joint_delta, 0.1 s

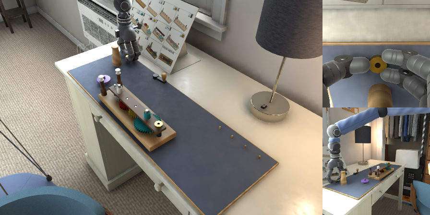R joints 97 1 -120 84 -60 10 -105, 770 143 15, 0 0 -100, 13 -99 0, 15, tips 0 -20 158, 15 17 160, -15 18 160. Torso joints 697. Base. Camera 402 -949 701, 33 67 -66, 89 -45 -1

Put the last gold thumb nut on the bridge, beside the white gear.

R504501502503498502501485t500504499i500496498m500497499 B500500500
